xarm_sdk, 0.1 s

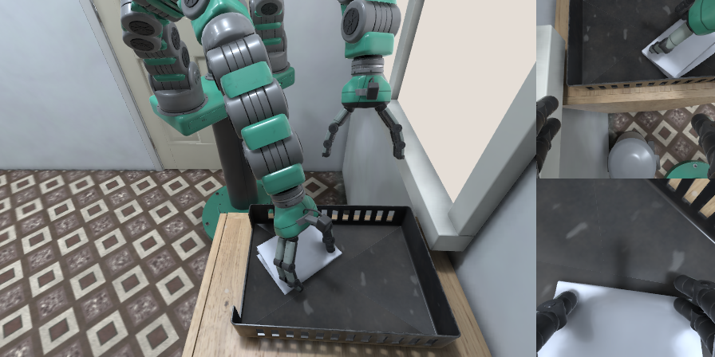R 792 -359 830, 44 -3 -90, 2 -100 5, 92, tips 0 -55 145, 12 54 147, -12 54 147. L 741 -152 963, 32 -34 -88, -80 -60 -6, 126, tips 0 72 145, 12 -71 146, -12 -71 147. Camera 963 -591 1326, -57 46 -68, 68 73 -7
right.set_servo_cartesian([791.9, -358.7, 830.2, 176.9, -25.8, 2.8])
right.set_gripper_position(621)
right.move_thumb(0.0, -55.2, 144.9)
right.move_index(11.5, 53.9, 146.9)
right.move_middle(-11.5, 54.3, 146.7)
left.set_servo_cartesian([740.6, -151.6, 963.2, -176.2, -27.9, -54.9])
left.set_gripper_position(850)
left.move_thumb(0.0, 72.3, 145.4)
left.move_index(11.5, -71.0, 146.4)
left.move_middle(-11.5, -71.1, 146.8)

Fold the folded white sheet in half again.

right.set_servo_cartesian([791.9, -358.9, 853.4, 176.4, -25.9, 2.5])
right.set_gripper_position(623)
right.move_thumb(0.0, -55.5, 144.8)
right.move_index(11.5, 54.3, 146.9)
right.move_middle(-11.5, 54.2, 146.8)
left.set_servo_cartesian([740.5, -151.9, 963.2, -176.2, -27.9, -54.9])
left.set_gripper_position(846)
left.move_thumb(0.0, 72.7, 145.7)
left.move_index(11.5, -70.9, 146.4)
left.move_middle(-11.5, -70.8, 147.1)
